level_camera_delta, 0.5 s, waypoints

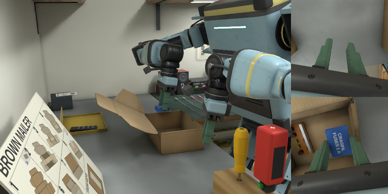R 61 292 1035, -17 98 -4, -22 0 97, 37. L 168 306 732, -18 98 2, 12 0 99, 27. Base. Camera 1230, -1 24 97, 100 3 0

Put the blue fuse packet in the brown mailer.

R515529444500500500496 L500500500500500500500 B500500500
